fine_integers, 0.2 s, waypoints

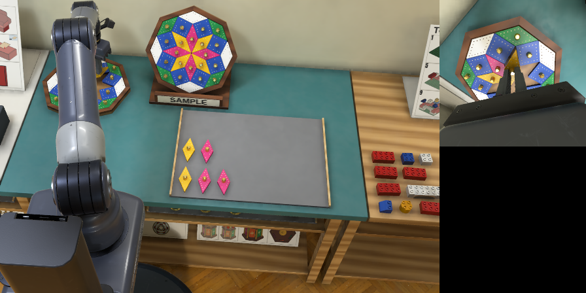R 691 132 61, -1 0 -100, -34 -94 0, 11. Base. Camera -560 -291 1296, 61 0 -79, 5 -100 4
69054,13205,6147,30947,-5402,-106,1100,0,0,0

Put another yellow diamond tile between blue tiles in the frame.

69244,13414,5147,30913,-5424,-7,0,18,-21,-8
